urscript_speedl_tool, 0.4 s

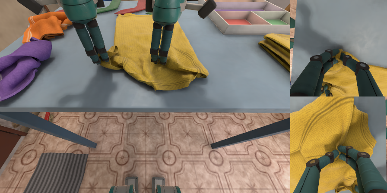R 44 183 253, -3 100 -9, -31 -9 -95, 0, tips 0 -8 144, 12 7 145, -12 7 146. L -118 170 244, 0 100 0, -31 0 95, 0, tips 0 9 147, 12 -6 148, -12 -4 148. Base. Head 0 56. Camera 207, 0 83 56, 100 0 0

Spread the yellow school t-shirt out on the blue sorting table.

speedl(in_tool([0.015, 0.000, -0.050, 0.00, 0.00, 0.00]), a=5) # right
rq_move(255) # right
set_thumb([0.000, 0.000, 0.000]) # right
set_index([0.000, 0.000, 0.000]) # right
set_middle([0.000, 0.000, 0.000]) # right
speedl(in_tool([0.029, 0.012, -0.026, 0.00, 0.00, 0.00]), a=5) # left
rq_move(255) # left
set_thumb([0.000, 0.000, 0.000]) # left
set_index([0.000, 0.000, 0.000]) # left
set_middle([0.000, 0.000, 0.000]) # left
set_base([0.000, 0.000, 0.000])
set_head([0.00, 0.00])
